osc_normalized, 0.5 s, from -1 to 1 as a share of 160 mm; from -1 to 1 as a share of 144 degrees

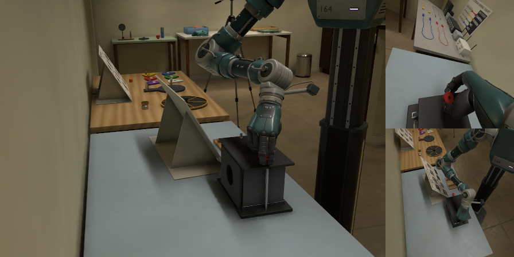R 386 -27 167, 0 0 -100, 96 29 0, 21, tips 15 27 124, 23 61 125, 6 64 125, -10 43 55, -22 42 51. Base. Camera 1208 411 575, -72 -61 -33, -64 77 -2

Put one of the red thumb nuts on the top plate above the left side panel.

[0.002, -0.014, 0.004, -0.002, -0.002, -0.378, 0.86, 0.000, 0.000, 0.000, 0.000, 0.000, 0.000, 0.000, 0.000, 0.000, 0.000, 0.000, 0.000, 0.000, 0.000, 0.000, 0.000, 0.000, 0.000]
